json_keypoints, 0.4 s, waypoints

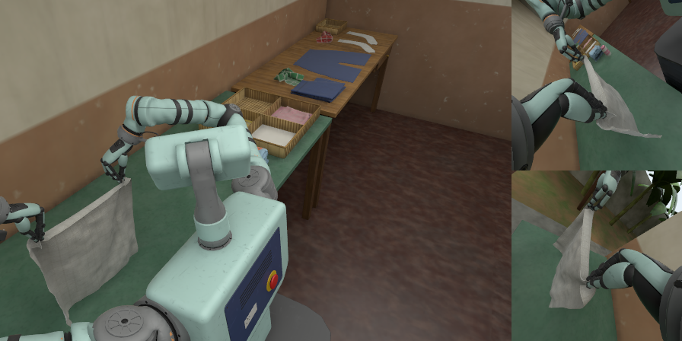R 425 -117 386, 0 0 -100, 53 85 0, 0, tips 13 35 106, 18 41 105, 3 40 106. L 428 130 388, 0 0 -100, -8 100 0, 0, tips 11 -35 105, 18 -39 105, 2 -40 106. Base. Camera -264 417 1016, 36 -71 -60, -88 -47 2
{"right": {"points": [424.4, -117.2, 506.5, 419.4, -125.9, 386.5, 430.1, -109.0, 386.5], "thumb": [12.5, 35.0, 105.7], "index": [18.4, 40.5, 105.0], "middle": [3.1, 39.7, 106.3]}, "left": {"points": [428.2, 129.9, 508.2, 427.3, 139.9, 388.2, 429.0, 119.9, 388.2], "thumb": [11.4, -34.7, 104.7], "index": [18.0, -39.3, 104.6], "middle": [2.5, -40.0, 105.7]}, "base": [0.0, 0.0, 0.000]}

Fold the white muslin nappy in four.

{"right": {"points": [424.4, -117.4, 506.5, 419.4, -126.0, 386.5, 430.1, -109.1, 386.5], "thumb": [17.0, 69.4, 88.2], "index": [14.5, 19.6, 93.3], "middle": [4.5, 28.2, 99.1]}, "left": {"points": [428.2, 130.0, 508.2, 427.4, 140.0, 388.2, 429.0, 120.1, 388.2], "thumb": [16.6, -65.1, 88.7], "index": [14.9, -20.4, 94.3], "middle": [4.7, -29.9, 99.5]}, "base": [0.0, 0.2, 0.000]}
